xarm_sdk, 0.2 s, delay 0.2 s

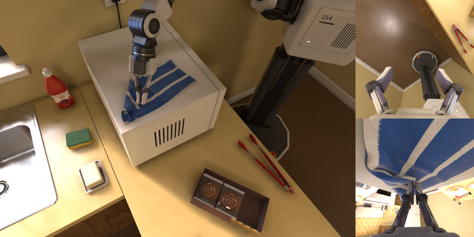R 647 -623 301, 49 5 -87, -11 99 0, 3. L 564 247 400, 0 0 -100, 0 -100 0, 96. Camera 1034 -419 844, -54 -12 -84, -27 96 4
right.set_servo_cartesian([646.7, -622.9, 301.2, -179.8, 29.8, -173.9])
right.set_gripper_position(24)
left.set_servo_cartesian([563.7, 247.1, 400.2, -180.0, 0.1, 0.0])
left.set_gripper_position(850)

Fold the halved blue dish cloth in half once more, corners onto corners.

right.set_servo_cartesian([641.9, -623.5, 310.8, -179.9, 29.7, -172.9])
right.set_gripper_position(25)
left.set_servo_cartesian([564.0, 246.9, 400.2, -180.0, 0.1, 0.0])
